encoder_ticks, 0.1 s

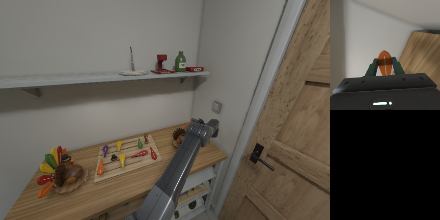R joints 60 75 26 88 63 -29, 650 -624 1030, 99 7 -12, -9 -37 -93, 41. Torso joints 494. Base. Camera -83 -39 1569, 84 -34 -42, -37 -93 0
2728,2896,2341,3044,2764,1714,41,494,0,0,2048

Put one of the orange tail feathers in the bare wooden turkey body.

2748,2942,2333,3139,2792,1610,36,494,0,0,2048
